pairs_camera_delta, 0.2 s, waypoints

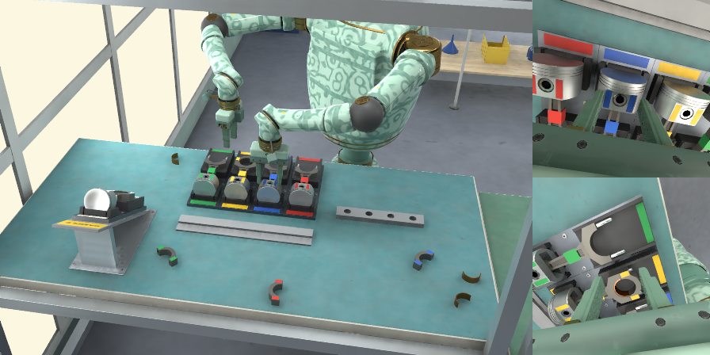R -117 -124 1977, 0 82 57, 33 -54 78, 50. L 9 8 1859, -1 82 57, -99 -10 13, 50. Base. Camera 1152, 1 -82 -57

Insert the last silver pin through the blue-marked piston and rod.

R: position x=-28 y=+3 z=+7 rotation rx=+0.0 ry=+6.2 rz=+4.2 grip=+1 | L: position x=+0 y=+0 z=+0 rotation rx=+0.1 ry=+0.0 rz=+0.1 grip=-1 | base forward=+0 left=+0 turn_left=+0.0
